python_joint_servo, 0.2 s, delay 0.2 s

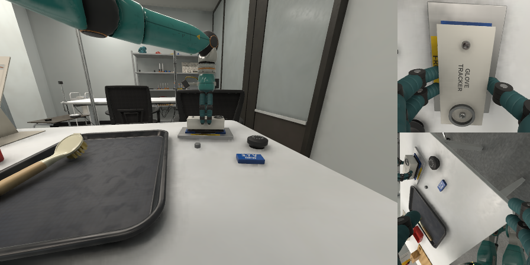R joints 156 116 -118 124 -53 59 -40, 436 -257 960, 23 60 -77, -27 -72 -64, 109, tips 0 -64 145, 12 63 146, -12 62 147. L joints 113 50 -78 57 -86 87 51, 667 209 815, 0 0 -100, 95 33 0, 53, tips 0 35 145, 12 -35 147, -12 -35 147. Torso joints 352. Base. Head 22 17. Camera 177 36 918, 88 36 -29, 38 -92 0
right.servo_j([2.715, 2.031, -2.056, 2.159, -0.920, 1.038, -0.697])
right.gripper.move(0.109)
right.move_thumb(0.000, -0.064, 0.145)
right.move_index(0.012, 0.063, 0.146)
right.move_middle(-0.012, 0.062, 0.147)
left.servo_j([1.976, 0.870, -1.361, 0.995, -1.498, 1.526, 0.894])
left.gripper.move(0.053)
left.move_thumb(0.000, 0.035, 0.145)
left.move_index(0.012, -0.035, 0.147)
left.move_middle(-0.012, -0.035, 0.147)
torso.move(0.352)
base.move(0.000, 0.000, 0.000)
head.move(0.391, 0.299)

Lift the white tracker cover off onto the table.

right.gripper.move(0.110)
right.move_index(0.012, 0.063, 0.147)
left.servo_j([1.982, 0.870, -1.360, 0.993, -1.496, 1.532, 0.893])
left.gripper.move(0.038)
left.move_thumb(0.000, 0.023, 0.143)
left.move_index(0.012, -0.026, 0.146)
left.move_middle(-0.012, -0.025, 0.146)
head.move(0.393, 0.297)
